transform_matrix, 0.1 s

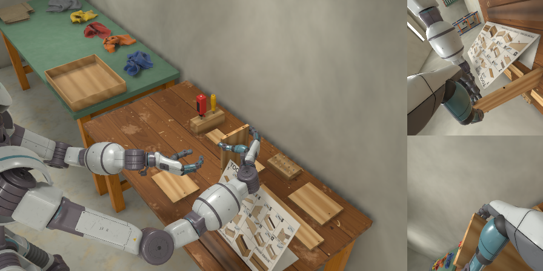R 901 -216 332, 3 100 -8, 100 -3 0, 119, tips 23 -25 145, 31 141 146, 6 141 150. L 713 -168 288, 100 5 -8, -5 100 -1, 50, tips 21 -23 154, 30 -93 155, 6 -93 154. Base. Camera 7 -1196 1500, 45 61 -66, 80 -60 -1
right matrix: 0.006 1.000 0.030 0.901 0.077 -0.030 0.997 -0.216 0.997 -0.004 -0.077 0.332; gripper: 0.119; thumb: 0.023 -0.025 0.145; index: 0.031 0.141 0.146; middle: 0.006 0.141 0.150
left matrix: -0.084 -0.047 0.995 0.713 -0.019 0.999 0.045 -0.168 -0.996 -0.015 -0.084 0.288; gripper: 0.050; thumb: 0.021 -0.023 0.154; index: 0.030 -0.093 0.155; middle: 0.006 -0.093 0.154
base: 0.000 0.000 0.000

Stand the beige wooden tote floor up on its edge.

right matrix: 0.014 1.000 0.027 0.902 0.081 -0.029 0.996 -0.214 0.997 -0.012 -0.081 0.328; thumb: 0.019 -0.008 0.150; index: 0.031 0.137 0.148; middle: 0.006 0.130 0.152
left matrix: -0.013 0.006 1.000 0.732 -0.003 1.000 -0.007 -0.196 -1.000 -0.003 -0.013 0.280; thumb: 0.022 -0.023 0.154
